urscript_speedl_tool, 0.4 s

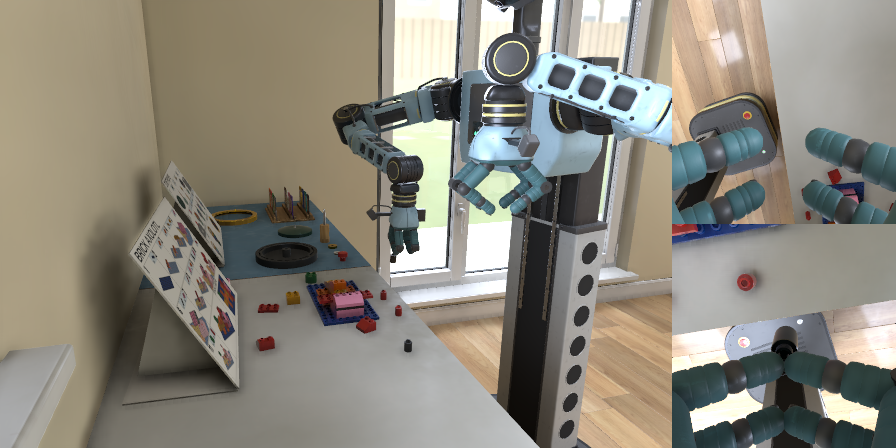R 162 416 1181, 0 100 -1, -9 1 100, 0, tips 19 -8 109, 19 8 109, -19 7 108, -19 -7 108. L 236 190 717, 0 100 -1, -99 0 -10, 22, tips 19 19 109, 19 -19 109, -19 -19 109, -19 19 109. Base. Camera 511, 0 27 96, 100 1 0

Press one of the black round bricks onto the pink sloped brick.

speedl(in_tool([0.005, -0.007, 0.002, -0.01, -0.01, 0.00]), a=5) # right
rq_move(254) # right
set_thumb([0.000, 0.000, 0.000]) # right
set_index([0.000, 0.000, 0.000]) # right
set_middle([0.000, 0.000, 0.000]) # right
set_ring([0.000, 0.000, 0.000]) # right
speedl(in_tool([0.009, 0.006, 0.006, 0.00, 0.00, 0.00]), a=5) # left
rq_move(204) # left
set_thumb([0.000, 0.000, 0.000]) # left
set_index([0.000, 0.000, 0.000]) # left
set_middle([0.000, 0.000, 0.000]) # left
set_ring([0.000, 0.000, 0.000]) # left
set_base([0.199, 0.021, 0.246])
